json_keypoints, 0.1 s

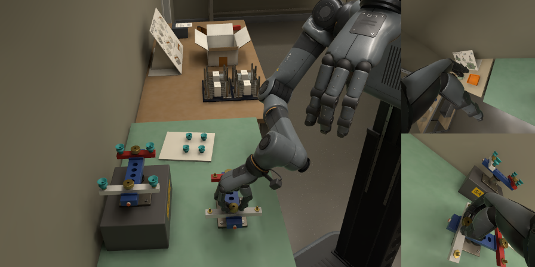R 558 -60 113, -1 1 -100, 81 -59 -1, 23, tips 17 27 123, 25 66 124, 6 66 124, -13 42 57. L 573 217 589, 0 0 -100, -95 -31 0, 96, tips 17 13 122, 29 -106 123, 6 -107 125, -18 -107 121. Base. Camera 982 519 875, -40 -71 -58, -85 52 -4
{"right": {"points": [558.3, -61.2, 233.4, 540.4, -47.3, 113.6, 575.0, -72.3, 113.2], "thumb": [16.9, 26.6, 123.0], "index": [25.2, 65.8, 124.1], "middle": [5.6, 65.7, 124.1], "ring": [-13.4, 41.7, 57.2]}, "left": {"points": [572.8, 216.6, 708.6, 517.8, 199.1, 588.4, 628.1, 235.1, 588.8], "thumb": [16.9, 12.6, 122.0], "index": [29.1, -106.0, 123.5], "middle": [5.6, -106.9, 124.6], "ring": [-18.0, -107.0, 121.0]}, "base": [0.0, 0.0, 0.000]}

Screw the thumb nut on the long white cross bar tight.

{"right": {"points": [558.0, -61.6, 233.9, 534.6, -54.9, 114.1, 580.1, -64.4, 113.7], "thumb": [16.9, 23.9, 123.0], "index": [25.2, 67.6, 124.1], "middle": [5.6, 67.4, 124.0], "ring": [-13.5, 41.5, 57.3]}, "left": {"points": [572.6, 216.7, 708.6, 517.7, 199.3, 588.4, 627.9, 235.2, 588.8]}}
